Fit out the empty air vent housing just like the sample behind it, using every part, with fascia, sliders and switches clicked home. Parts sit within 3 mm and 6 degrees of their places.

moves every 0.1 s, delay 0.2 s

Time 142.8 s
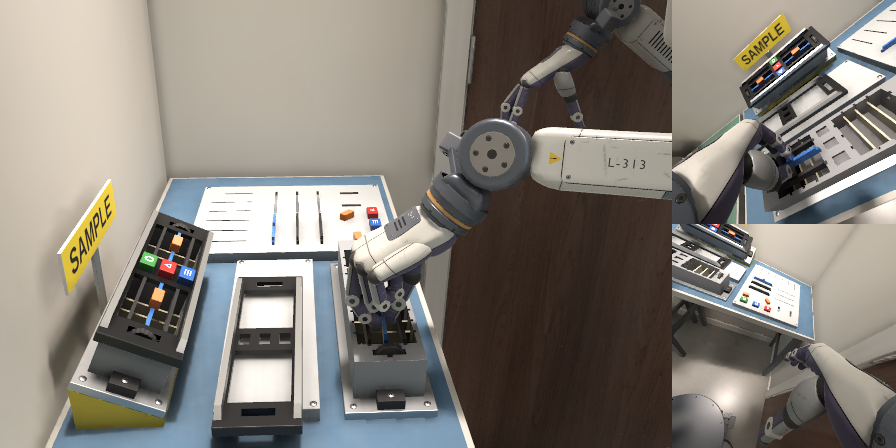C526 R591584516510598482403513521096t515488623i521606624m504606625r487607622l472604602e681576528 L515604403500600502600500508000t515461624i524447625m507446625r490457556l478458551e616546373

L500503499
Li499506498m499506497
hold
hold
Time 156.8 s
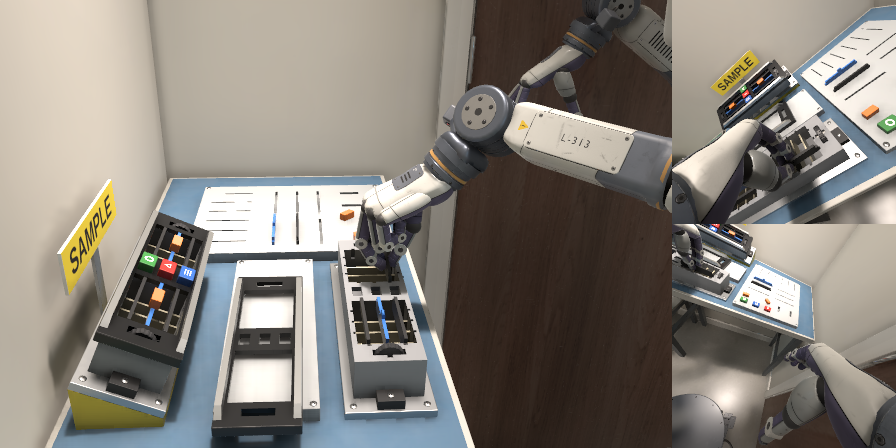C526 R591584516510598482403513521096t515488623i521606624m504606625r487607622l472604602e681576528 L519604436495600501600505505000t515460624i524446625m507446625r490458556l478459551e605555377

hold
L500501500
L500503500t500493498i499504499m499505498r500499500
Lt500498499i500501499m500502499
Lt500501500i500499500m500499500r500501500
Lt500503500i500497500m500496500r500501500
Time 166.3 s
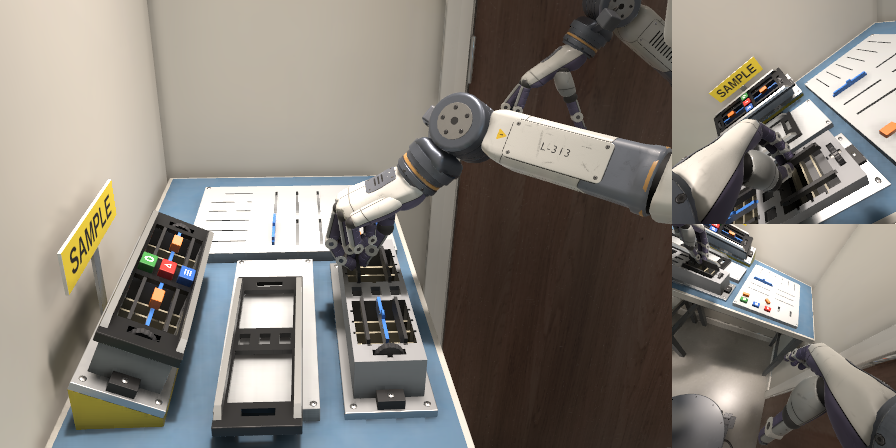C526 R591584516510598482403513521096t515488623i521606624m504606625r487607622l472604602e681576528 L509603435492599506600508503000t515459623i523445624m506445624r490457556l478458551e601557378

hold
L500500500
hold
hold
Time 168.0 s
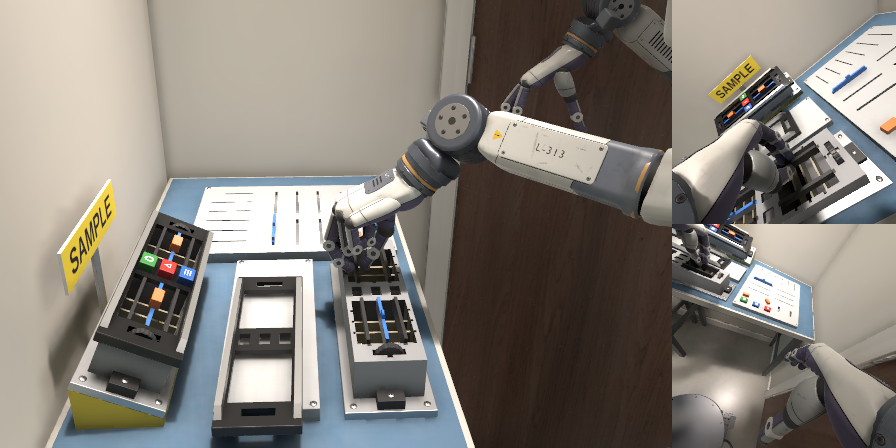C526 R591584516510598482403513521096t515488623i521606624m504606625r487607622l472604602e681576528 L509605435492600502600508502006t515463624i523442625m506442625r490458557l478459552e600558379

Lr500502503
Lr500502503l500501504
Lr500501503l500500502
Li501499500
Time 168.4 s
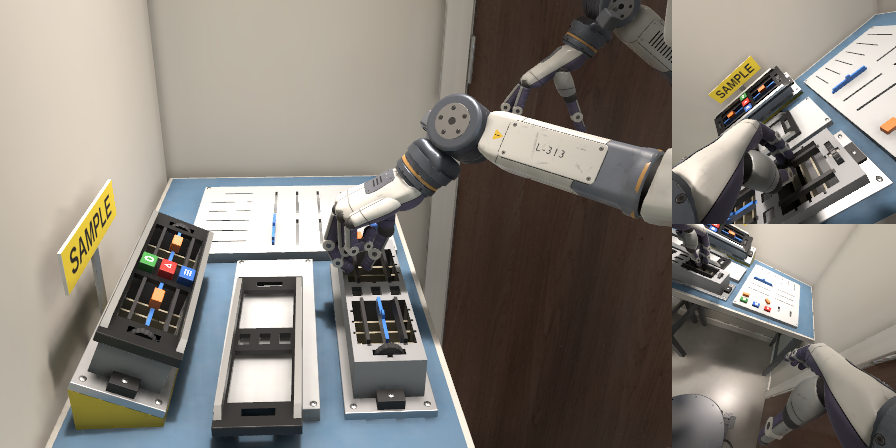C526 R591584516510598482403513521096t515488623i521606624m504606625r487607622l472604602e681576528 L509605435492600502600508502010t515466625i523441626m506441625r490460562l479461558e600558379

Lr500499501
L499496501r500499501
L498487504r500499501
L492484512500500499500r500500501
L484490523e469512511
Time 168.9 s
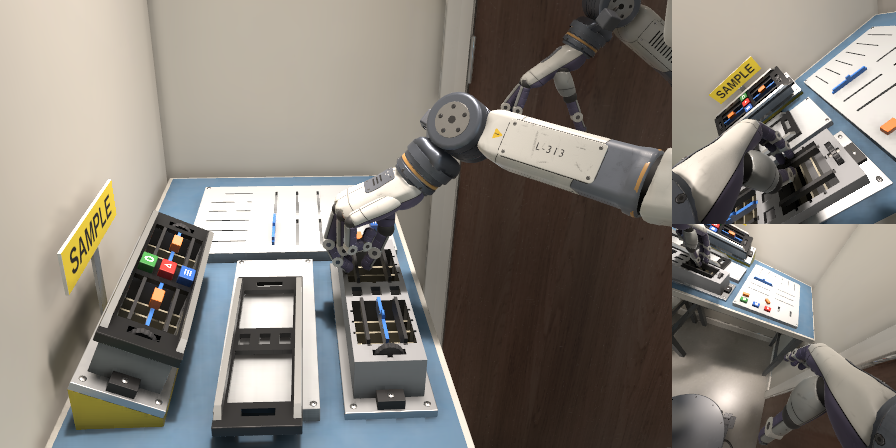C526 R591584516510598482403513521096t515488623i521606624m504606625r487607622l472604602e681576528 L509604436492600502600508502010t515466625i524440626m506441625r490460565l478461559e600558379

L475498534499500498500
L470502541499499498500
L467503546499499497500
L467503548
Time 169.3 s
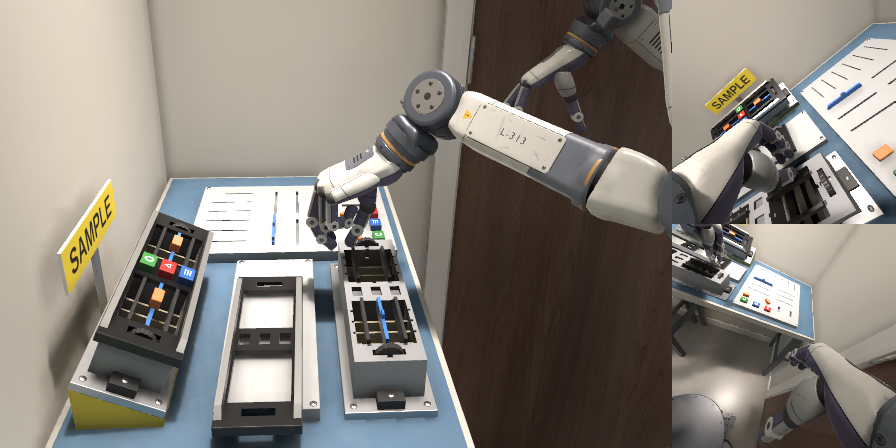C526 R591584516510598482403513521096t515488623i521606624m504606625r487607622l472604602e681576528 L502600446494600502600506503010t515466625i524440626m506441625r490460566l478461559e590562384

L466502547499499498500e453513543
L466503547500499498500e455509545
L468504545500499498500e461505544
L472505541500499498500
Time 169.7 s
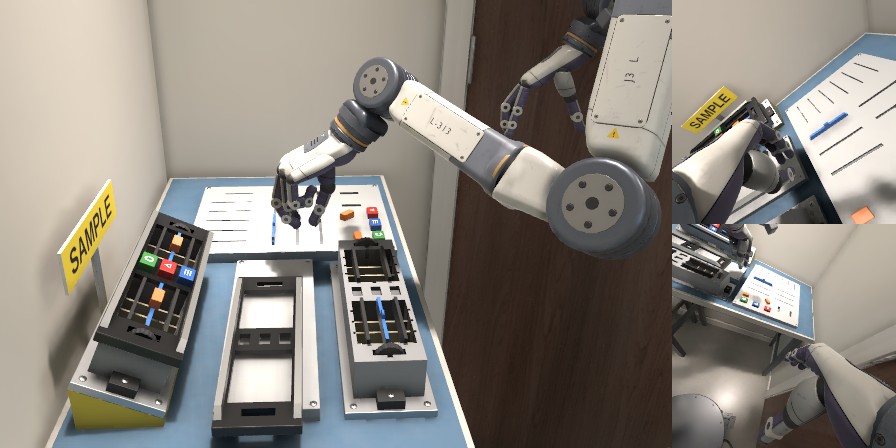C526 R591584516510598482403513521096t515488623i521606624m504606625r487607622l472604602e681576528 L489602464497600500600503504010t515466625i524440626m506441625r490460566l478461559e571570400

L478509533500499498500
L485516521
L492521511500500500500
L497520504
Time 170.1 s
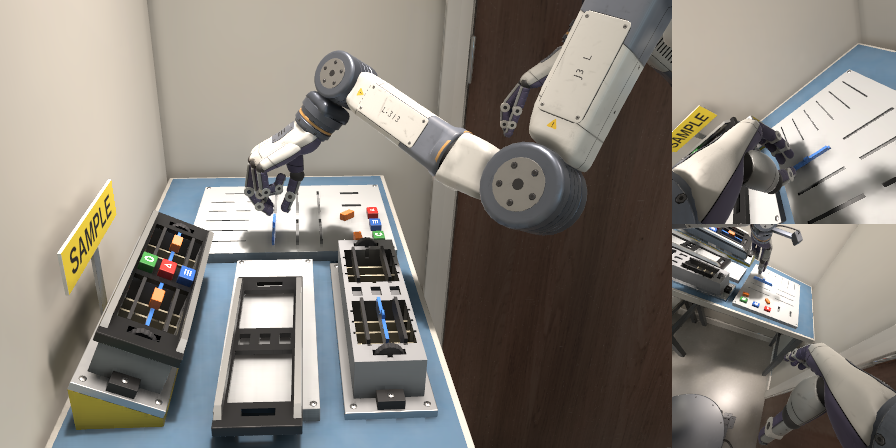C526 R591584516510598482403513521096t515488623i521606624m504606625r487607622l472604602e681576528 L478605479500600500600500505010t515466625i524440626m506441625r490460566l478461559e558572417

L500518501
L501517499
L501513500
L500507500
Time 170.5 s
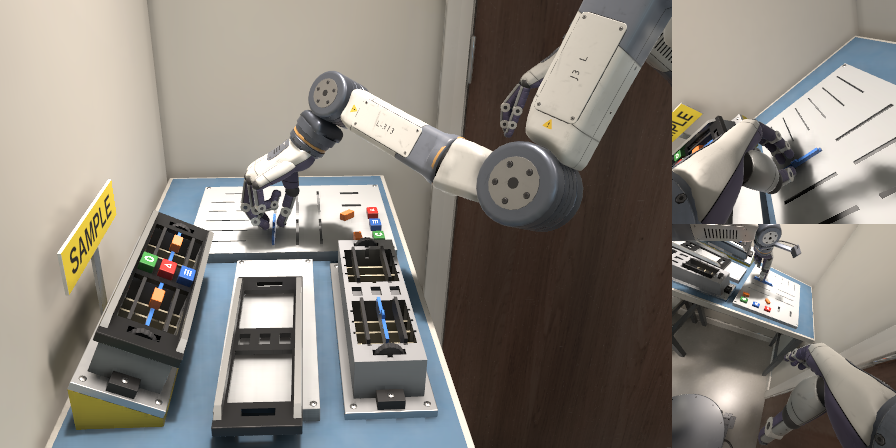C526 R591584516510598482403513521096t515488623i521606624m504606625r487607622l472604602e681576528 L477613481500600500600500505010t515466625i524440626m506441625r490460566l478461559e557572421

L500502500
hold
Lt500494500i499506500m500505500
hold
Lt500494500i500506500m500505500
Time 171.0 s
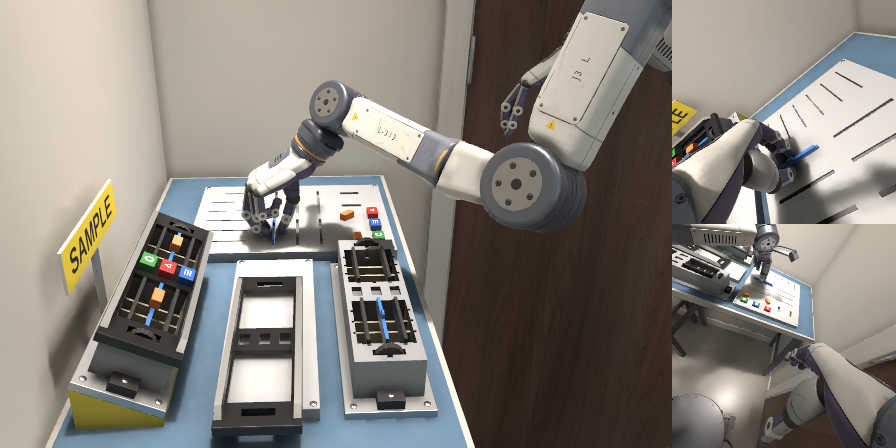C526 R591584516509598482403513521096t515488623i521606624m504606625r487607622l472604602e681576528 L477615481500600500600500505010t515466625i524440626m506441625r490460566l478461559e558573421

Lt500494500i500506500m500505500
Lt500494498i499503499m500503499
Lt501489495i498505497m500504497r500499498l501500498
Lt501485494i498506497m500506496r500500497
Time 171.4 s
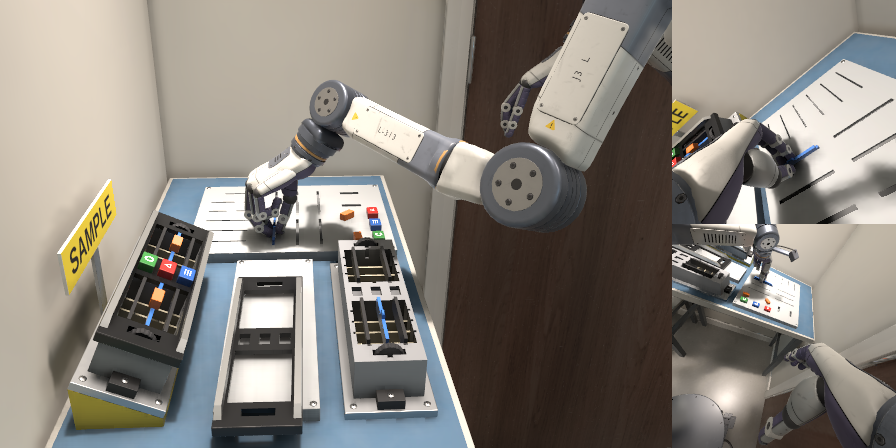C526 R592584516509598482403513521096t515488623i521606624m504606625r487607622l472604602e681576528 L477615481500600500600500505001t515462626i524446626m506445626r490460566l478461559e558573421

Lr500500497l501500497
Li499508497r500500497
L500499500r500500497l501500498
L500492500r500500497l500500498
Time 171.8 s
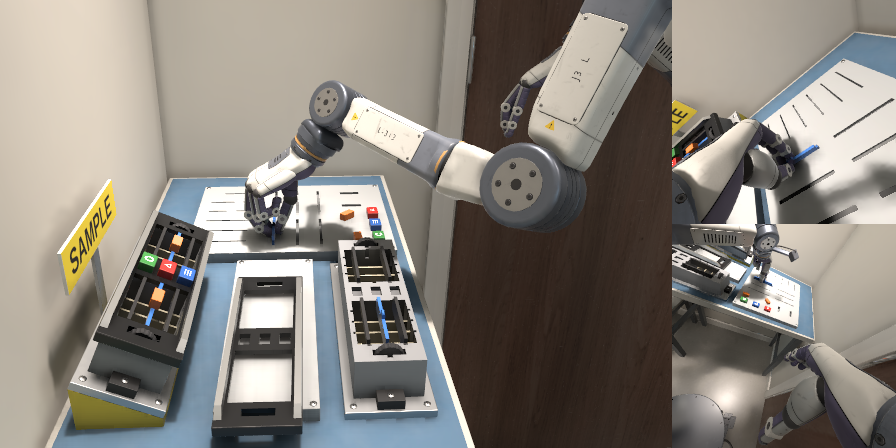C526 R591584516510598482403513521096t515488623i521606624m504606625r487607622l472604602e681576528 L477615481500600500600500505000t515460624i523446626m507446625r490460563l479461557e558573421

L500483500
L501476499r500500497l500500498
L503474497
L506475492t502486495i498507498m499507497r500499498l500499498
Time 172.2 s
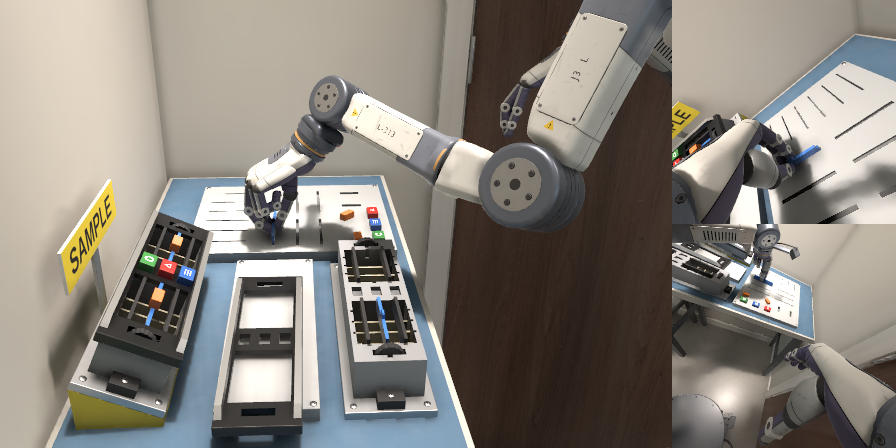C526 R591584516510598482403513521096t515488623i521606624m504606625r487607622l472604602e681576528 L477612481500600500600500505000t515460625i524446625m507446625r490460560l479461555e558573420

L509479488e500497486
L511486486
L511491485i498507497r499499499l500499499
L508495490
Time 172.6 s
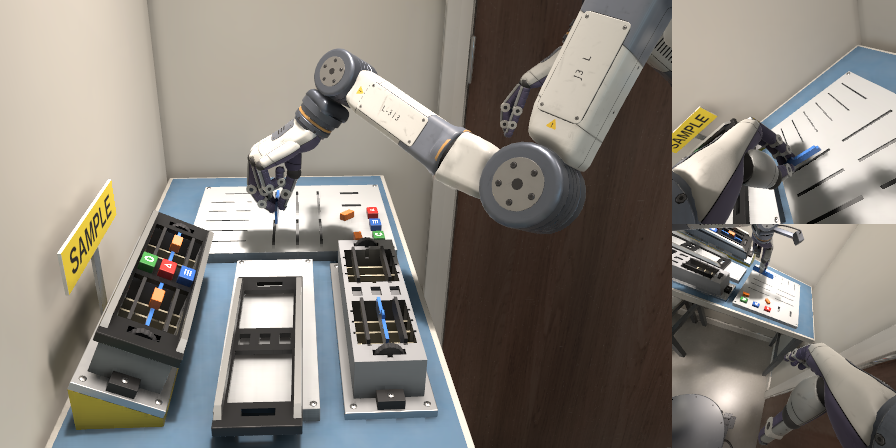C526 R591584516510598482403513521096t515488623i521606624m504606625r487607622l472604602e681576528 L479602478500600500600500505000t515460625i524446626m507446625r491459557l479460552e558572417

hold
Lr500498499l500499499
hold
hold
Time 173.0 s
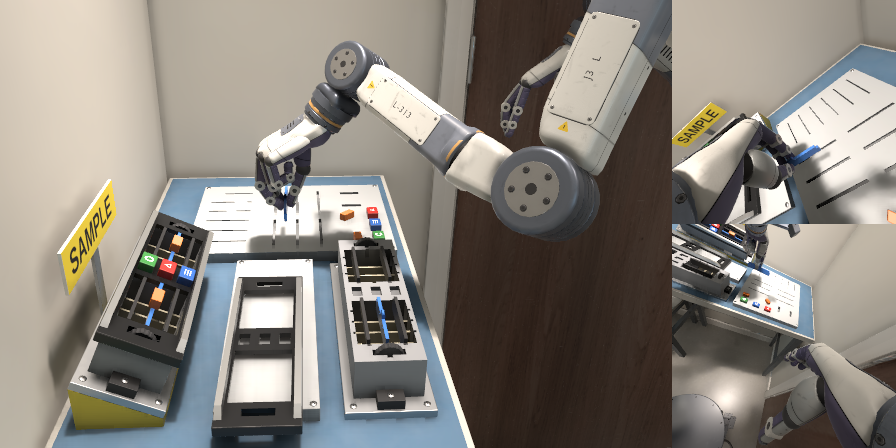C526 R591584516509598482403513521096t515488623i521606624m504606625r487607622l472604602e681576528 L483600474500600500600500505000t515460625i524446626m507446625r490459557l478459552e559571413

L506499493
L512497485
L520496476
L524494471
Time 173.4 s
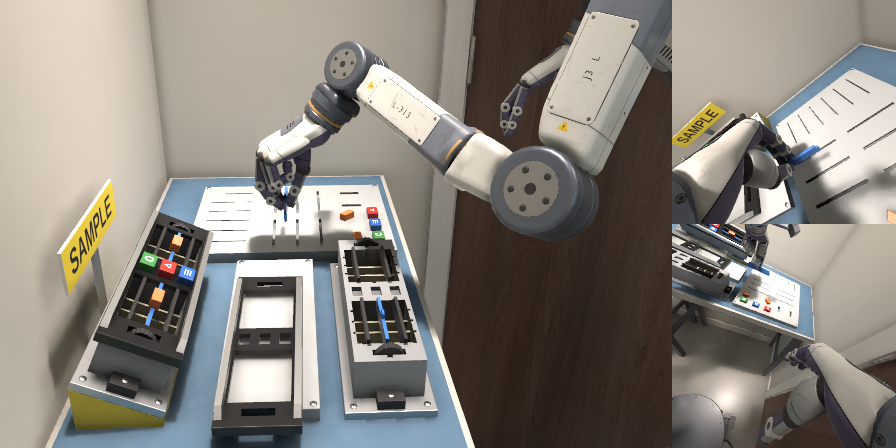C526 R591584516510598482403513521096t515488623i521606624m504606625r487607622l472604602e681576528 L483600474500600500600500505000t515460625i524446626m507446625r490457556l478458551e560571412

L529494465500499501500
L532493461e534491462
L534493458e538487460
L534492458e540484462
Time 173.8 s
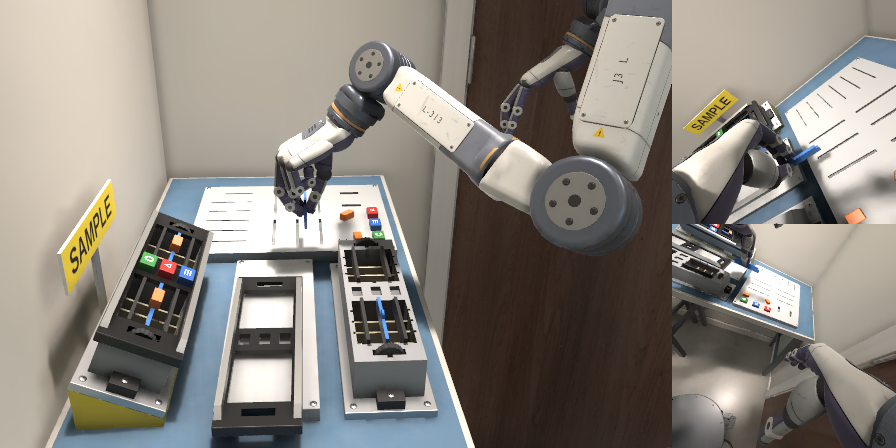C526 R591584516510598481403513521096t515488623i521606624m504606625r487607622l472604602e681576528 L492598463499600500600501506000t515460625i524446626m507446625r490457556l478458551e569571402

L532493461e542482467
L530495463e542480471
L525502470499500500500e538482477
L519511477
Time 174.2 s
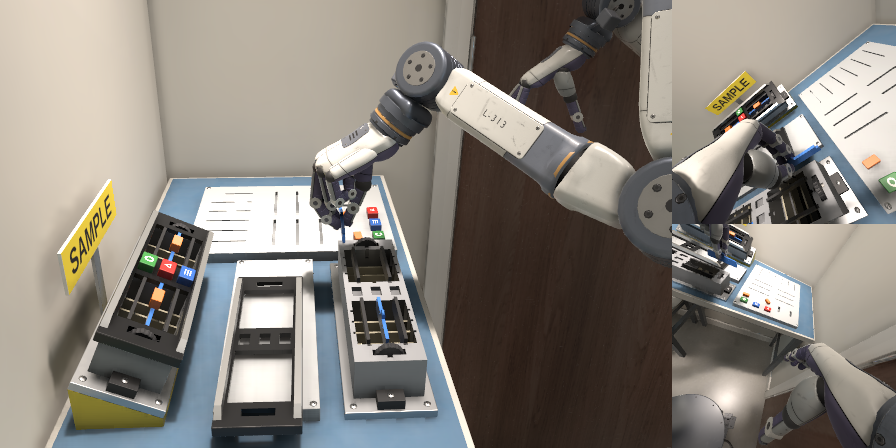C526 R591584516509598481403513521096t515488623i521606624m504606625r487607622l472604602e681576528 L505595446499600500600501506000t515460625i524446626m507446625r490457556l478458551e585565387

L511518486
L506520493
L502514498
hold
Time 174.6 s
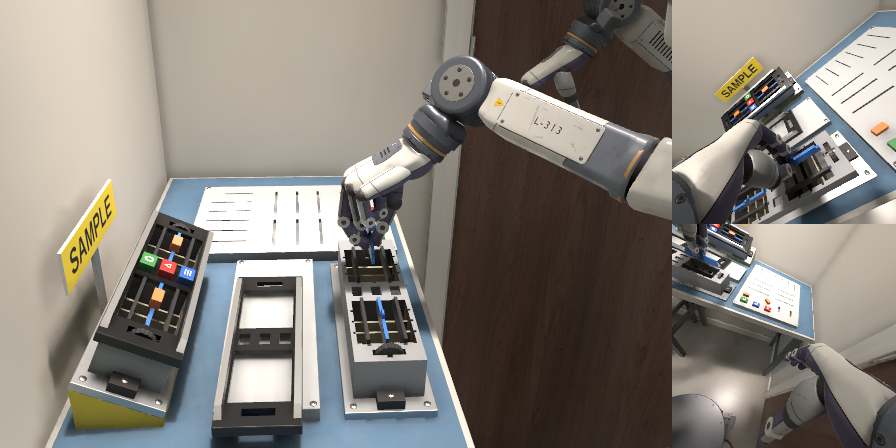C526 R592584516510598482403513521096t515488623i521606624m504606625r487607622l472604602e681576528 L513598436498600500600502506000t515460625i524446626m507446625r490457556l478458551e598559380

L500501500
hold
hold
hold
hold
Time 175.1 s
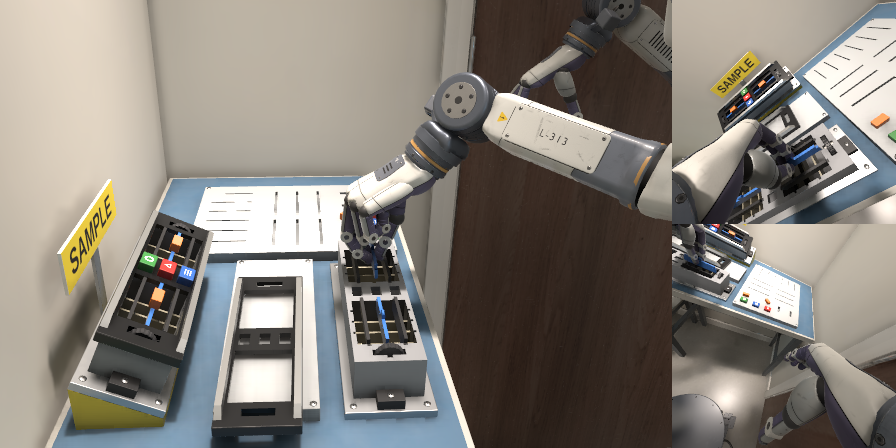C526 R591584516510598482403513521096t515488623i521606624m504606625r487607622l472604602e681576528 L514601436499600500600501506000t515460625i524446626m507446625r490457556l478458551e600559380

L499501499503500501500
L499501499506500502500
L499502498505500502500
L500502499503500501500
L500502500
L500502500
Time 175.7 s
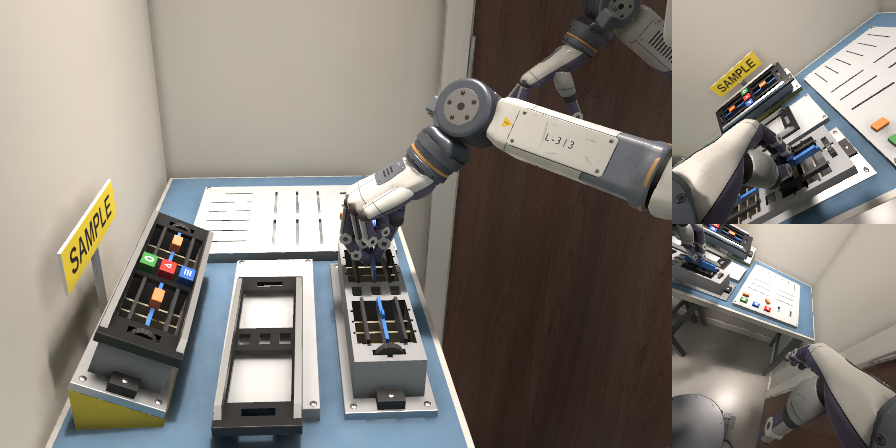C526 R591584516510598482403513521096t515488623i521606624m504606625r487607622l472604602e681576528 L514602436497600505600503506000t515460625i524446626m507446625r490457556l478458551e603558380

L500502499
L500503498
L500503499499500500500
L500502500498500500500
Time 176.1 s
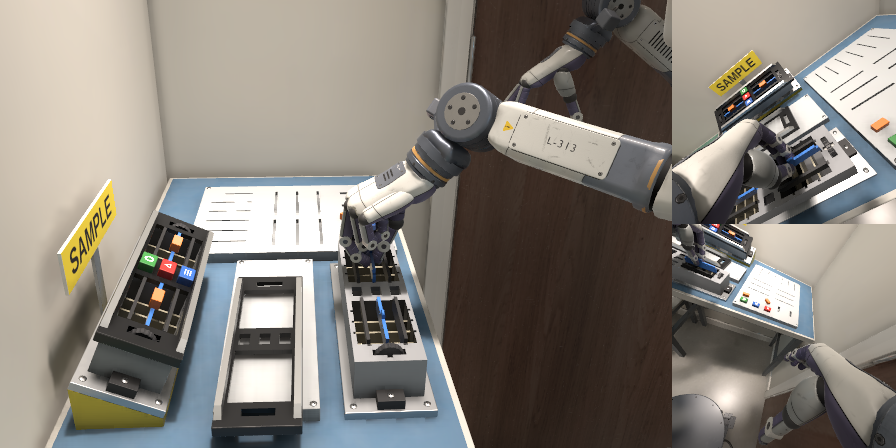C526 R591584516510598482403513521096t515488623i521606624m504606625r487607622l472604602e681576528 L514603436497600506600503506000t515460625i524446626m507446625r490457556l478458551e603558380

L500502501496500500500
L500502502496500500500
L500502501497500500500
hold
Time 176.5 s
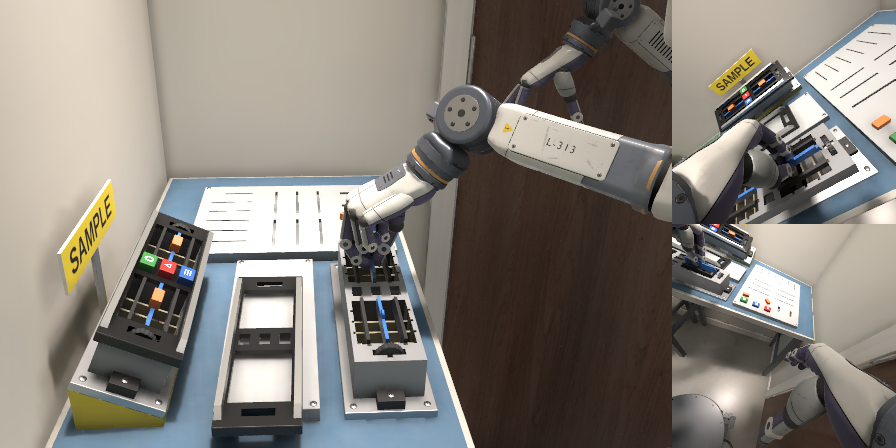C526 R591584516510598482403513521096t515488623i521606624m504606625r487607622l472604602e681576528 L514603435497600503600503506000t516460625i524446626m507446625r490457556l478458551e603558380

L500500500
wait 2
L500502500
L500503500t502490497i499505498m499505497
L500503500t501497499i500502499m500502499
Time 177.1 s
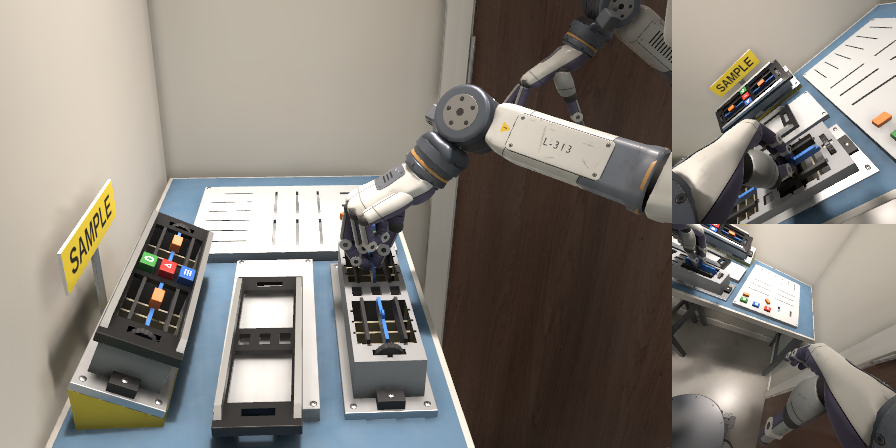C526 R591584516510598482403513521096t515488623i521606624m504606625r487607622l472604602e681576528 L514604436497600501600503506000t516460625i524446626m507446625r490457556l478458551e602559381

Lt500501500i500499500m500499500
Lt500503500i500497500m500497500
Lt500504500i500495500m500494500
Lt500504499i500495500m500494500r500502504l500502503
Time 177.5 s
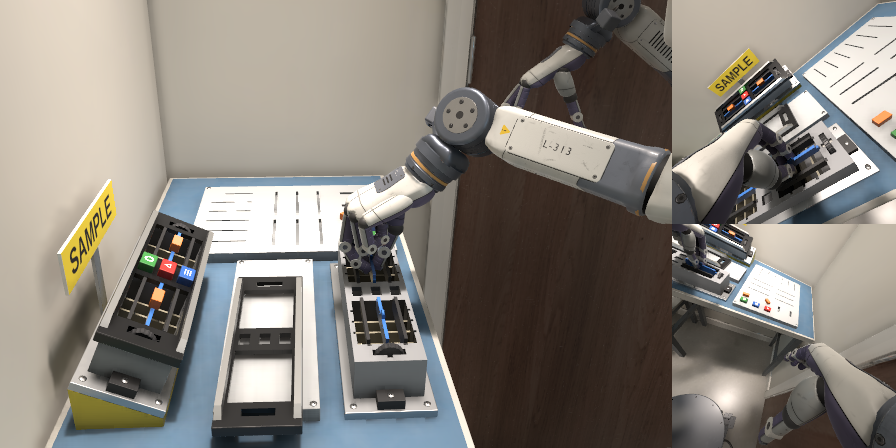C526 R591584516510598482403513521096t515488623i521606624m504606625r487607622l472604602e681576528 L514605436497600501600503506001t516462625i524446626m507446625r490457556l478458551e603559381

Lm500494501r500501504l501503505
Lm500494501r500502507l500501503
Lt499503501i500498500m500494502r500500504l501501505
Lm500494502r500500503
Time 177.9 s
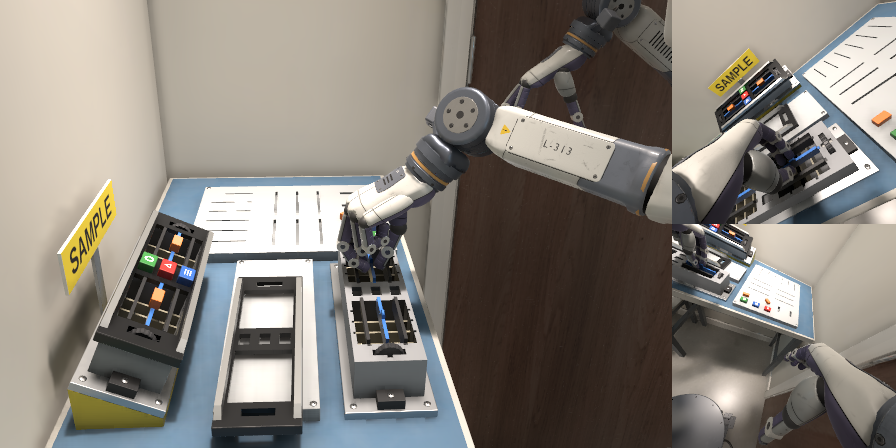C526 R591584516510598482403513521096t515488623i521606624m504606625r487607622l472604602e681576528 L514605436497600501600503506007t516464624i524442625m506443624r490458559l478460553e603559381

Lt499504501r500500502l501501504
Lt499504501i500498501m500494503r500500502
hold
Lt499505501i500497501r500501501
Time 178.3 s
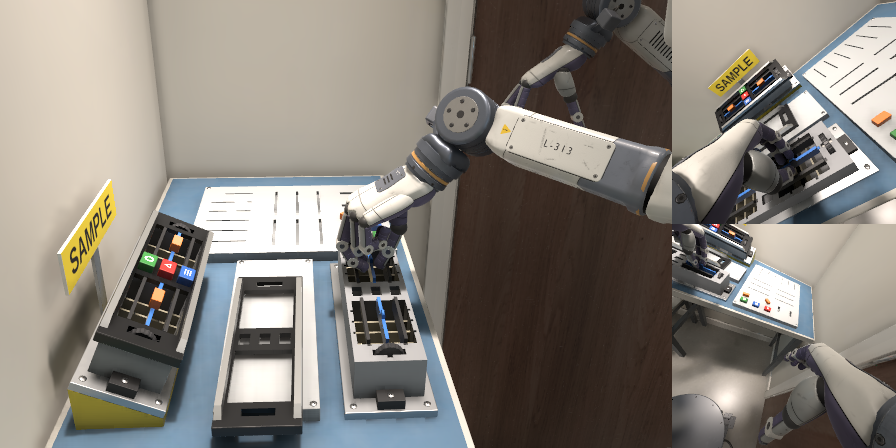C526 R591584516509598482403513521096t515488623i521606624m504606625r487607622l472604602e681576528 L514605436496600501600504506007t515464624i524442625m506442624r490459564l479461559e603559381

Lm501493503r500501501
hold
Lt499506502
Li501497501
L499497500m501493504
L499488499t499507501
L494482495t499519500i500486500m500481502
L487481489500501499500t500525499i500478499m499474498e484491487
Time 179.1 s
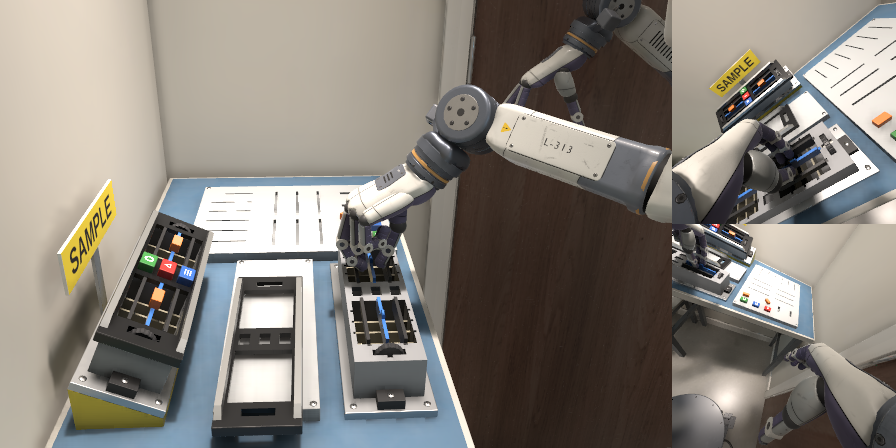C526 R591584516509598482403513521096t515488623i521606624m504606625r487607622l472604602e681576528 L514603436497600501600503506012t515466625i524439626m507439626r490460566l479461559e603559381

L478487481t501530498i500470499m499473497e479488484
L469496472t501527499i500470499m500474498e477486484
L462502467500500499500t500518499e477487486
L459503464
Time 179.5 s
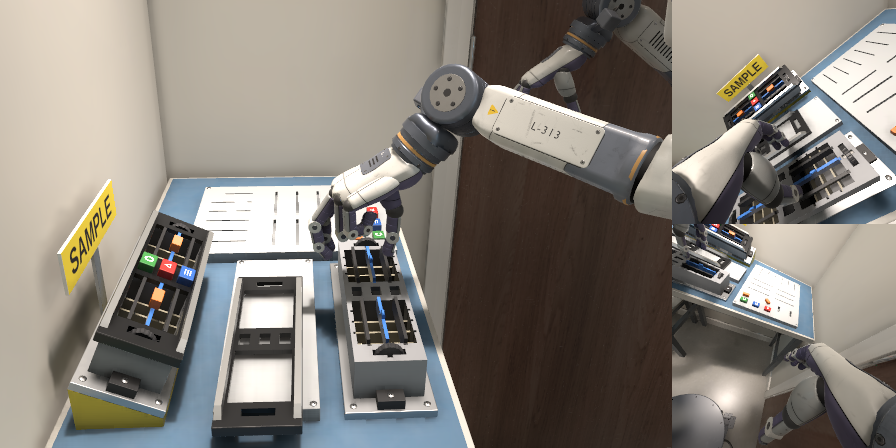C526 R591584516509598482403513521096t515488623i521606624m504606625r487607622l472604602e681576528 L507597430497600501600503505071t515496625i524412626m506409626r490460566l479461559e597556377

L459503464499501499500
L459503464499501499500
L464505468
L471509474500500500500
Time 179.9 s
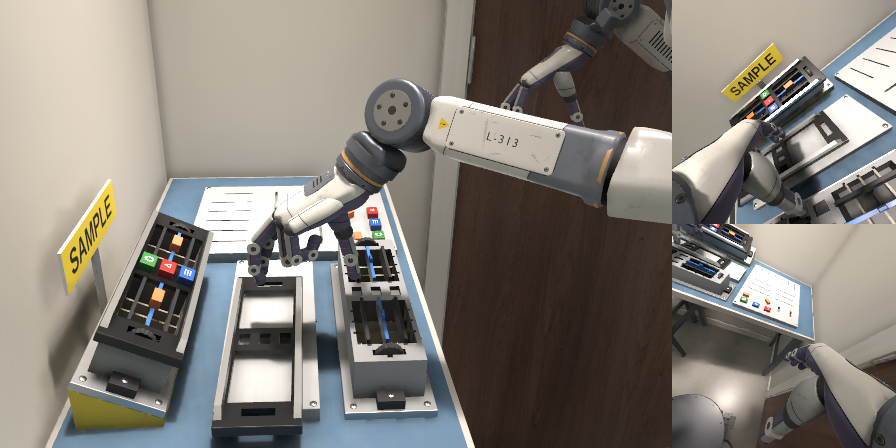C526 R591584516509598482403513521096t515488623i521606624m504606625r487607622l472604602e681576528 L491599416499600500600501504096t515509624i524397625m507397626r490460566l479461559e588551372

L481515483500500500500
L491520492
L498518498
hold
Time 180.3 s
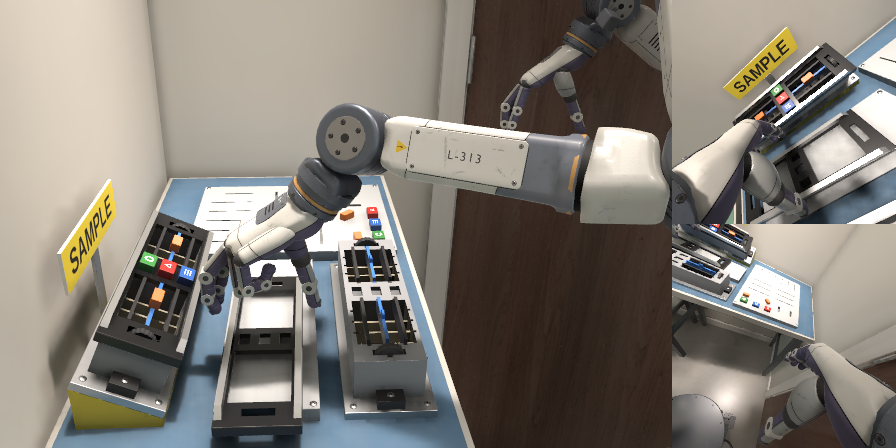C526 R591584516510598482403513521096t515488623i521606624m504606625r487607622l472604602e681576528 L481603407500600500600500504096t515509624i524397625m507397626r490460566l479461559e580549371

hold
L500501500
L500501500
hold
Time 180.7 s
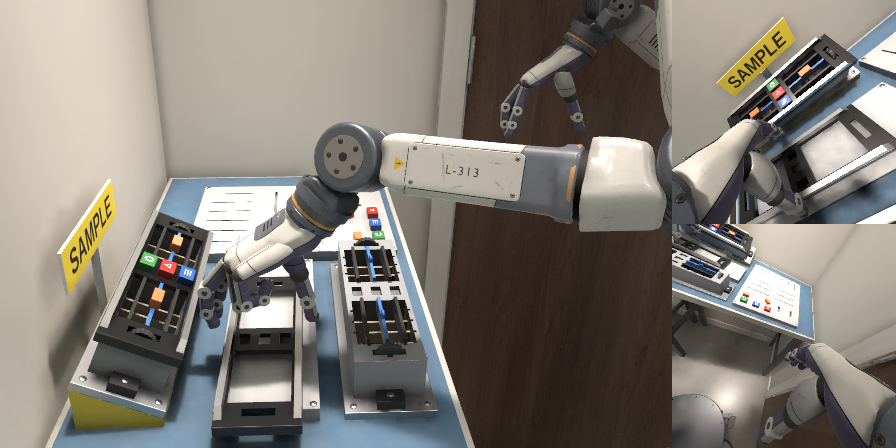C526 R591584516510598482403513521096t515488623i521606624m504606625r487607622l472604602e681576528 L481607407500600500600500504096t515509624i524397625m507397626r490460566l479461559e580550372

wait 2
L500506500
L500513500
L500517500
L500515500
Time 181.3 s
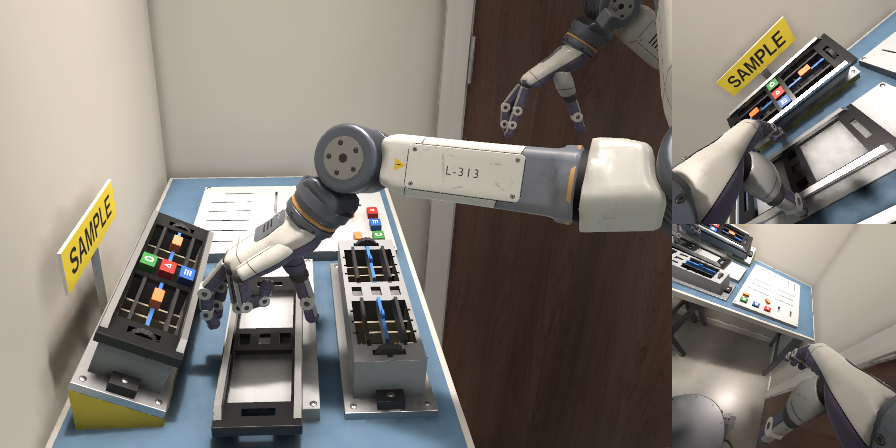C526 R591584516510598482403513521096t515488623i521606624m504606625r487607622l472604602e681576528 L481607407500600500600500504096t515509624i524397625m507397626r490460566l479461559e580550372

L500510500e500501501
L500504500
hold
Lt500493501i500506501m500504500
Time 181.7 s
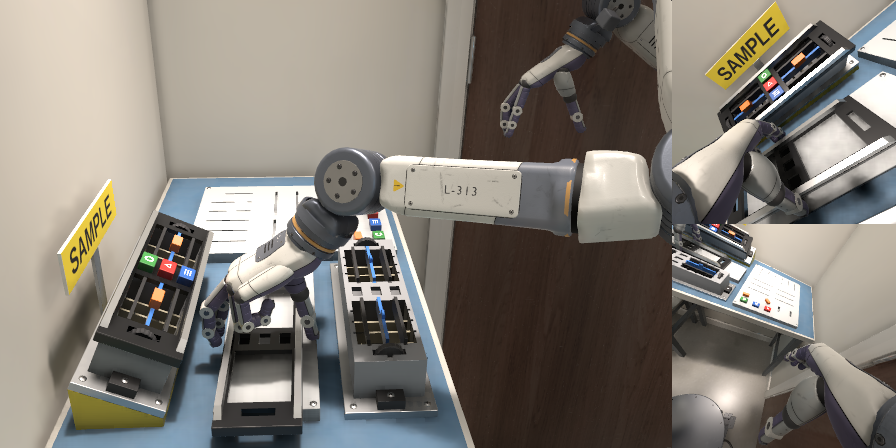C526 R591584516510598482403513521096t515488623i521606624m504606625r487607622l472604602e681576528 L481613407500600500600500504096t515509624i524397625m507397626r490460566l479461559e580552374

Li500507501
Li500506500m500504500
Lt500501500i500499500m500505500
hold
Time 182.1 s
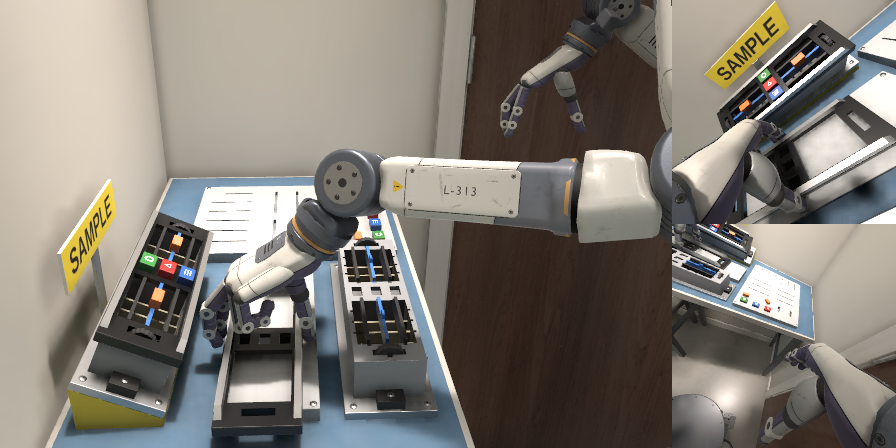C526 R591584516510598482403513521096t515488623i521606624m504606625r487607622l472604602e681576528 L481613407500600500600500504088t515504625i524402626m507399625r490460566l479461559e580552374

Lm500505500
Lt500494501i499504500m500502500
Lt501481502i499510501m500507500r500500498l500499498
Lt501470501i499515501m500512499r500500497l501500497
Lt501469500i499515501m500514499l501500497
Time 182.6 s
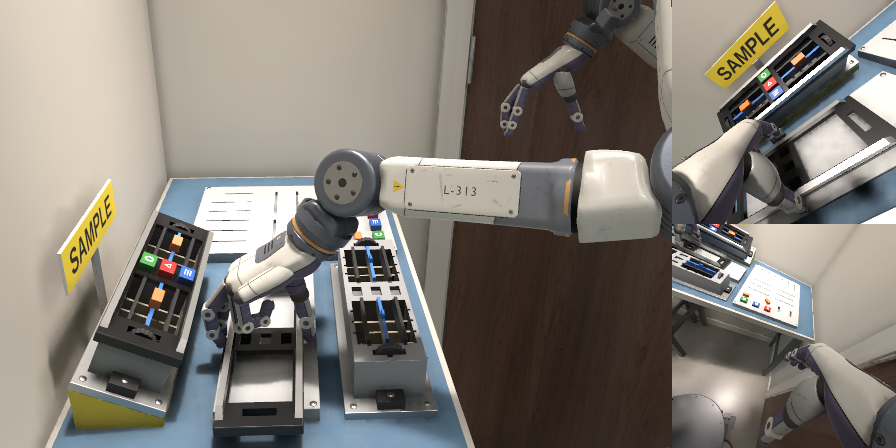C526 R591584516510598482403513521096t515488623i521606624m504606625r487607622l472604602e681576528 L481613407500600500600500504087t515506625i524402626m507404625r490460566l479461559e580552374

Li499516501m499515499r500500497l501500497
Lr500500497
Ll500500498
Lr500500497l500500498
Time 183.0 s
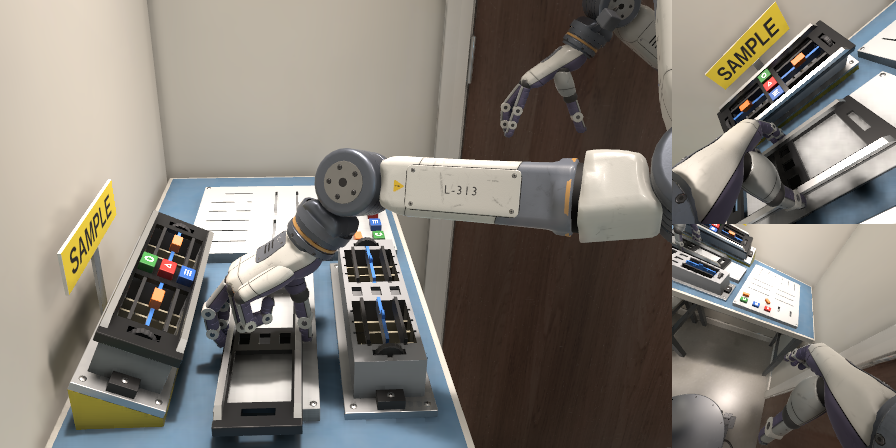C526 R591584516510598482403513521096t515488623i521606624m504606625r487607622l472604602e681576528 L481613407500600500600500504082t515502625i523404626m507404625r490460562l479461556e580552373

hold
Lr500499497l500499498
L500497500
L500489500
L501480501m500515499r499499499l500499499
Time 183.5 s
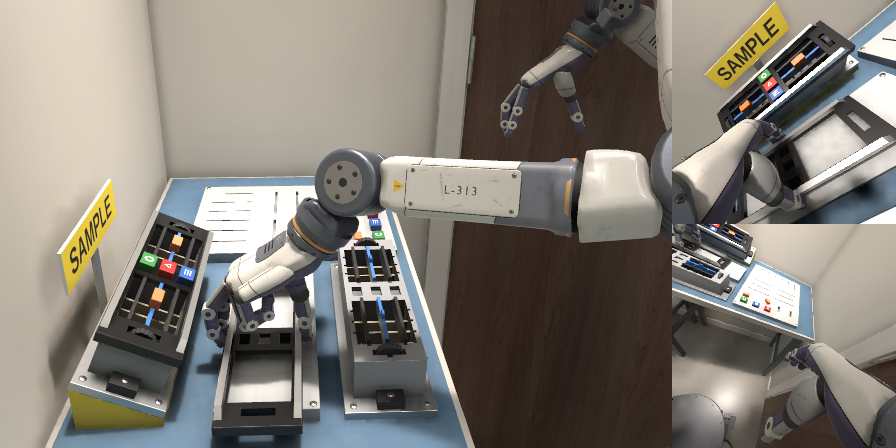C526 R591584516510598482403513521096t515488623i521606624m504606625r487607622l472604602e681576528 L481613407500600500600500504082t515502625i523404626m506404625r491460558l479460553e580552373

L503475502
L508476503
L511478505r500498499l500499499
L515483507
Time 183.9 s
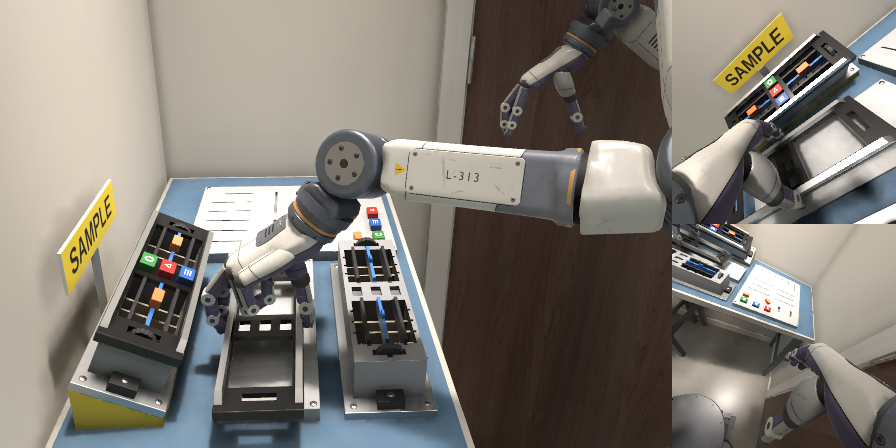C526 R591584516510598482403513521096t515488623i521606624m504606625r487607622l472604602e681576528 L481607407500600500600500504082t515502625i523404626m506404625r490459557l478459552e580550372

L517488508
L514493506
L508496503
hold
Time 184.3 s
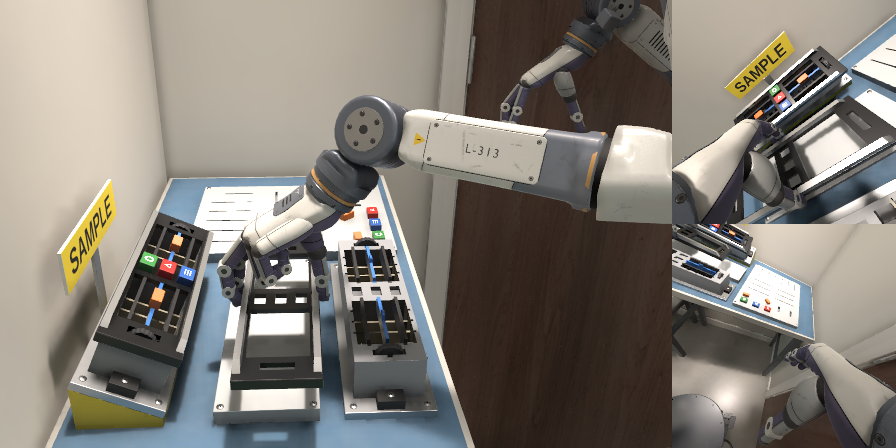C526 R591584516510598482403513521096t515488623i521606624m504606625r487607622l472604602e681576528 L487600409500600500600500504082t515502625i523404626m506404625r490457556l478458551e584549370

hold
hold
L508498504
L518496509500499500500
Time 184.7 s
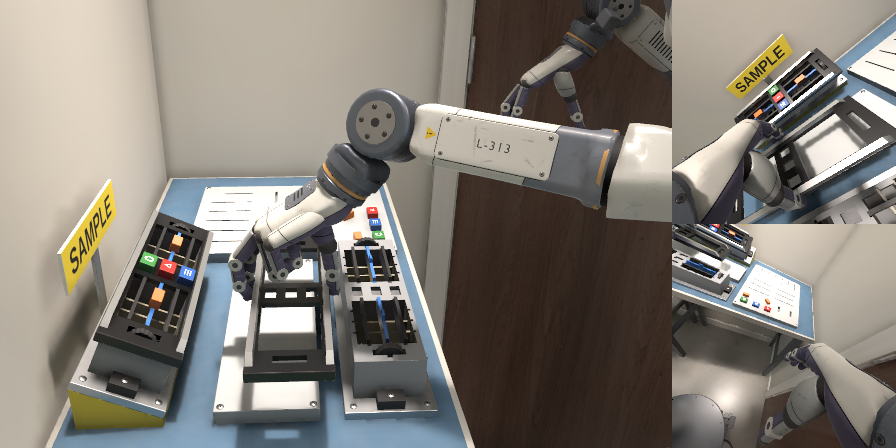C526 R591584516510598482403513521096t515488623i521606624m504606625r487607622l472604602e681576528 L489599410500600500600500504082t515502625i523404626m506404625r490457556l478458551e586549370

L529493513e520501500
L536491516e525500500
L540490518e529499501
L541491519e530500504
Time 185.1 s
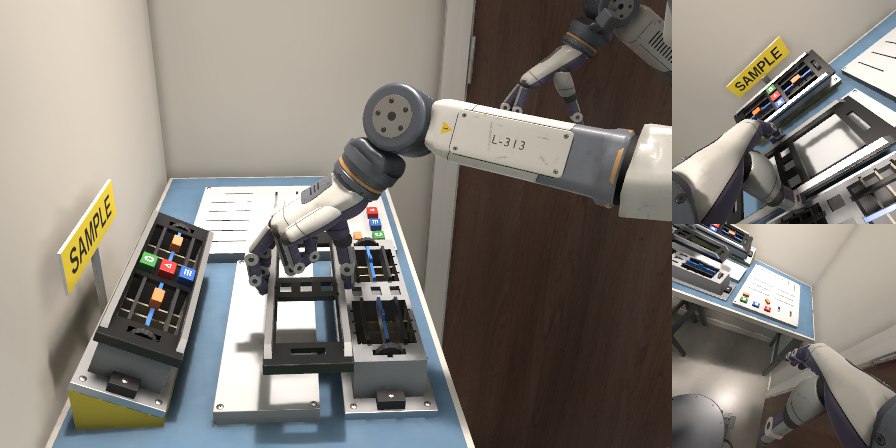C526 R591584516510598482403513521096t515488623i521606624m504606625r487607622l472604602e681576528 L495598413500600500600500505082t515502625i523404626m506404625r490457556l478458551e590549370

L536497517e528501505
L528505513e523503506
L516514507e515505507
L506519503e508505506
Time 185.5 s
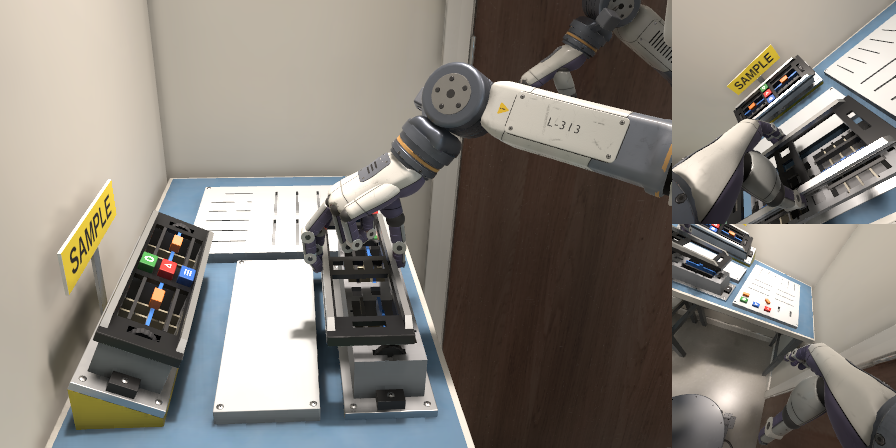C526 R591584516510598482403513521096t515488623i521606624m504606625r487607622l472604602e681576528 L510595420500600500600500505082t515502625i523404626m506404625r490457556l478458551e602549371

L500515500e503503504
Lt500471500i500516501e500501502
L500500500
hold
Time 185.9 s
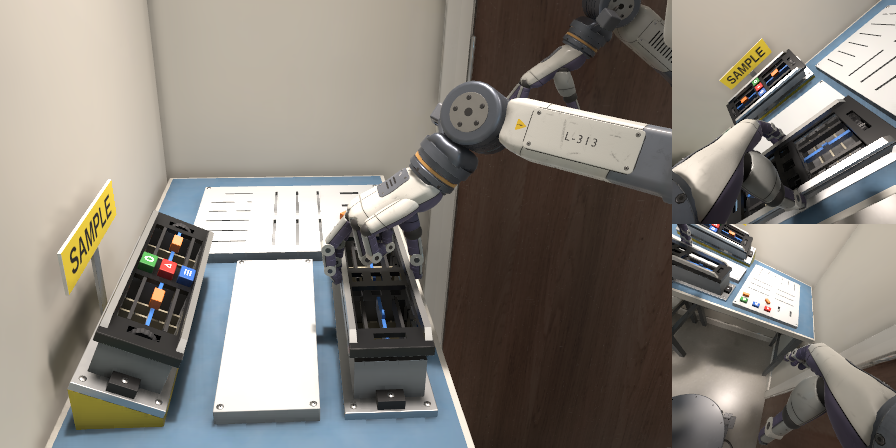C526 R591584516510598482403513521096t515488623i521606624m504606625r487607622l472604602e681576528 L514601422500600500600500505082t515502625i523404626m506404625r490457556l478458551e606551374

hold
hold
hold
L501500500500499500500
hold
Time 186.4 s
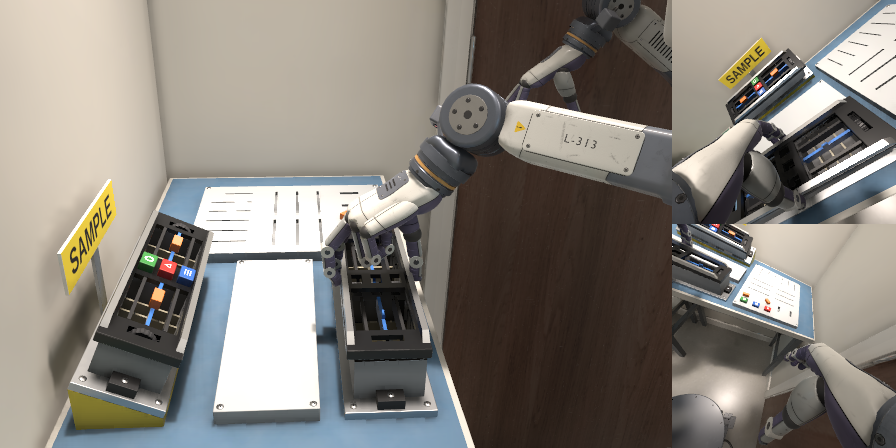C526 R591584516510598482403513521096t515488623i521606624m504606625r487607622l472604602e681576528 L514601422500600500600500505082t514502625i524405626m507404625r490457556l478458551e606551374

L501501500
L501501500
L500502500
L500503500
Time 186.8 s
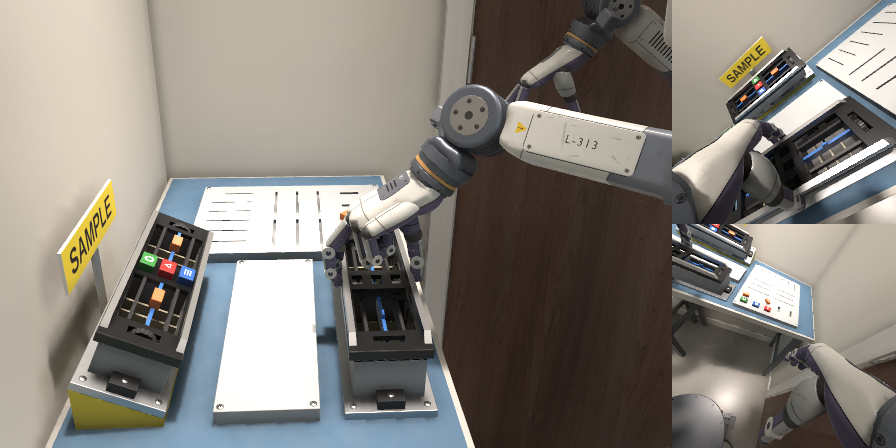C526 R591584516510598482403513521096t515488623i521606624m504606625r487607622l472604602e681576528 L514601422500600500600500506082t514502625i524405626m507404625r490457556l478458551e607551374

L500503500t502472500
L501502500
L500502500
L500502500
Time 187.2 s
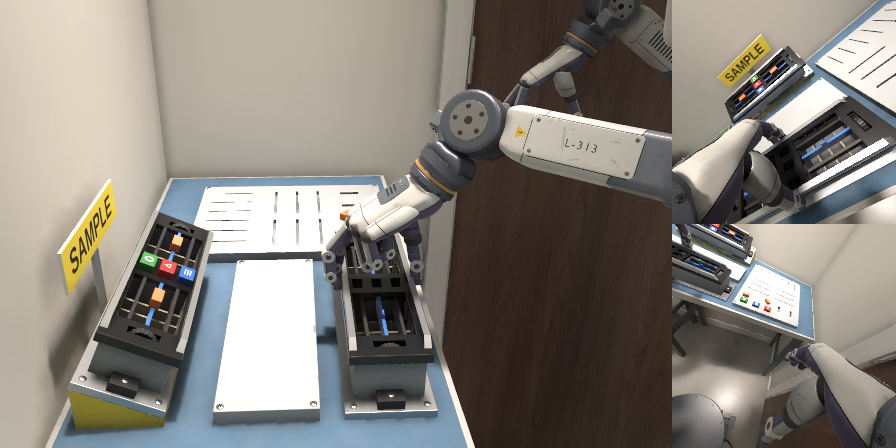C526 R591584516510598482403513521096t515488623i521606624m504606625r487607622l472604602e681576528 L515603422500600500600500506082t514502625i524405626m507404625r490457556l478458551e607552375

hold
L500500500
hold
hold
